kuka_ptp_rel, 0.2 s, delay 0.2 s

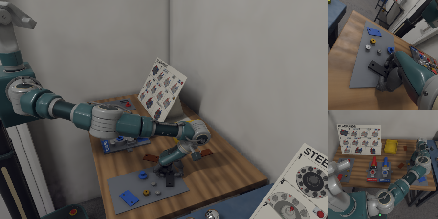R joints 86 59 -107 41 113 -111 -166, 439 -533 883, -1 0 -100, -83 56 0, 22, tips 16 21 106, 17 72 107, 6 43 74, -10 40 66, -21 39 60. Torso joints 680. Base. Camera 51 -1087 1530, 49 74 -46, 83 -56 -1

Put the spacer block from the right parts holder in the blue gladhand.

PTP_REL {A1 -0.38, A2 -0.23, A3 0.05, A4 -0.51, A5 0.02, A6 0.14, A7 -0.33}
